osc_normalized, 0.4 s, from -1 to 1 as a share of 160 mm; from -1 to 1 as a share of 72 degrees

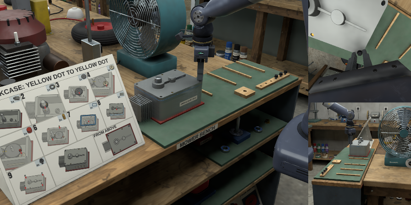R 505 2 130, -1 0 -100, 45 -89 0, 20. Base. Camera -48 1046 653, 52 -71 -48, -81 -59 0

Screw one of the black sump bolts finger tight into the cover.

[0.008, -0.002, -0.003, 0.000, 0.000, 0.002, 0.71, 0.000, 0.000, 0.000]
